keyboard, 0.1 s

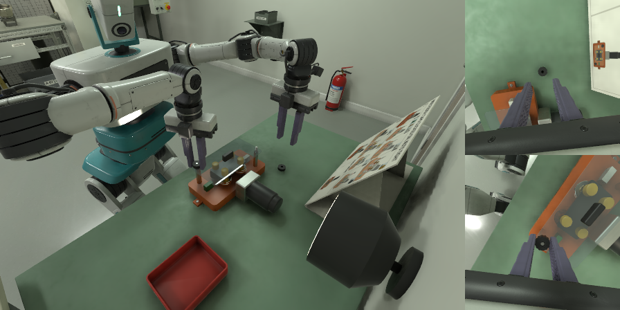R -111 464 523, 0 100 0, 96 0 -29, 27. L 170 433 611, 0 100 0, 71 0 -71, 40. Base. Camera 575, -1 64 77, 100 1 0

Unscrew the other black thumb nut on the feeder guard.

R> q4 x4
